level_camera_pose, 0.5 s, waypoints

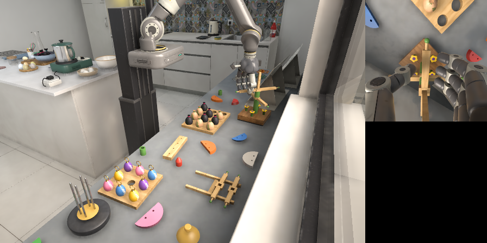R 339 458 1204, 3 100 6, -18 -5 98, 41, tips 0 -33 176, 30 31 178, 0 31 178, -30 31 178. Base. Camera 1451, -2 48 88, 100 3 0
R585614551503600506482495598041t500500500i500500500m500500500r500500500 B500500500

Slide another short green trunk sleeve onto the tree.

R577607555505600506482495598041
